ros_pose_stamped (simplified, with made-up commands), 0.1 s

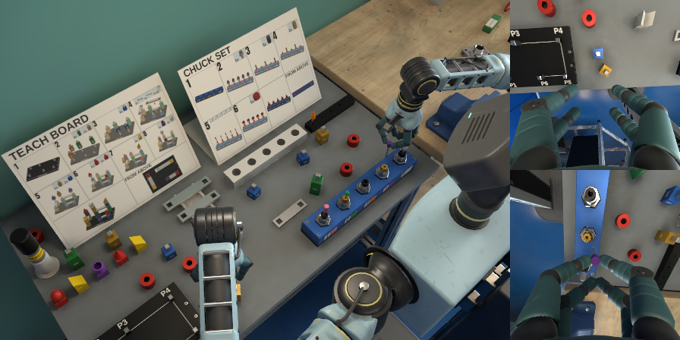R 335 -221 163, 2 0 -100, 99 13 2, 7, tips 18 -11 130, 19 12 130, -19 7 130, -19 -4 130. L 307 361 191, -1 0 -100, -6 -100 0, 44, tips 19 30 131, 19 -30 131, -19 -29 131, -19 30 131. Base. Camera -25 554 1119, 44 -37 -82, -64 -77 0
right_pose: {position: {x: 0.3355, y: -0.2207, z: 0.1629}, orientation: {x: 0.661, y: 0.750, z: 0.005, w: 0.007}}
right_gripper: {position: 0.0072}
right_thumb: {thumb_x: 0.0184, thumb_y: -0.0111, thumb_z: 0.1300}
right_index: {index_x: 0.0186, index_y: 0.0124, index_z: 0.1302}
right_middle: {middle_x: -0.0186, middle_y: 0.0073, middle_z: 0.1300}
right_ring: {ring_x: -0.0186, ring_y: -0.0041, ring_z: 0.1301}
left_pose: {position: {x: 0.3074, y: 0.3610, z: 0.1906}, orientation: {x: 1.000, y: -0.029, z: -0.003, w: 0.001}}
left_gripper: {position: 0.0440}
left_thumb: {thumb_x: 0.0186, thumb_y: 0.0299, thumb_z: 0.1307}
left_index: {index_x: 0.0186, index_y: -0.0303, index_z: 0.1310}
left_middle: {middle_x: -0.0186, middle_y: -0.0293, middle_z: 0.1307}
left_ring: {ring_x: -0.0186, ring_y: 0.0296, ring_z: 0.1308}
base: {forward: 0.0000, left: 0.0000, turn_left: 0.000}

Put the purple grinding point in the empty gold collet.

right_pose: {position: {x: 0.3205, y: -0.2189, z: 0.1546}, orientation: {x: 0.661, y: 0.750, z: 0.000, w: 0.000}}
right_gripper: {position: 0.0000}
right_thumb: {thumb_x: 0.0184, thumb_y: -0.0043, thumb_z: 0.1276}
right_index: {index_x: 0.0186, index_y: 0.0012, index_z: 0.1257}
right_middle: {middle_x: -0.0186, middle_y: -0.0034, middle_z: 0.1248}
right_ring: {ring_x: -0.0186, ring_y: 0.0069, ring_z: 0.1246}
left_pose: {position: {x: 0.3078, y: 0.3613, z: 0.1904}, orientation: {x: 1.000, y: -0.029, z: -0.003, w: 0.001}}
left_thumb: {thumb_x: 0.0186, thumb_y: 0.0308, thumb_z: 0.1306}
left_index: {index_x: 0.0186, index_y: -0.0306, index_z: 0.1309}
left_middle: {middle_x: -0.0186, middle_y: -0.0296, middle_z: 0.1308}
left_ring: {ring_x: -0.0186, ring_y: 0.0294, ring_z: 0.1310}
base: {forward: 0.0000, left: 0.0002, turn_left: 0.000}
